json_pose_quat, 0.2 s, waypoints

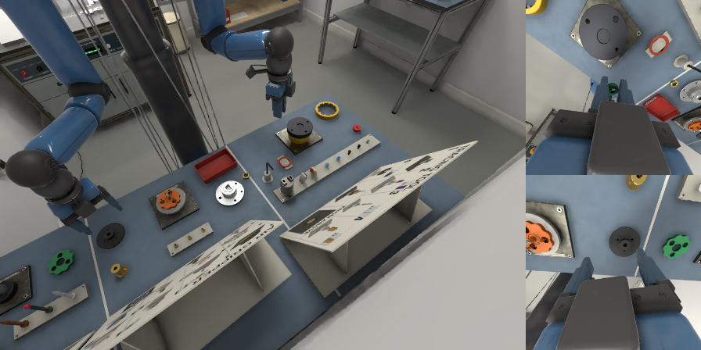R 368 -349 99, 0 0 -100, 25 -97 0, 80. L 348 258 132, 0 1 -100, 50 -87 -1, 21. Base. Camera 862 -121 680, -50 28 -82, 56 83 -5
{"right": {"position": [0.368, -0.349, 0.099], "rotation": [0.001, -0.992, -0.128, 0.000], "gripper": 0.080}, "left": {"position": [0.348, 0.258, 0.132], "rotation": [0.004, -0.966, -0.257, 0.001], "gripper": 0.021}, "base": [0.000, 0.000, 0.000]}

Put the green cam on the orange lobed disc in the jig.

{"right": {"position": [0.368, -0.386, 0.093], "rotation": [-0.002, -0.994, -0.114, 0.002]}, "left": {"position": [0.351, 0.221, 0.131], "rotation": [-0.001, -0.967, -0.255, 0.001], "gripper": 0.000}}
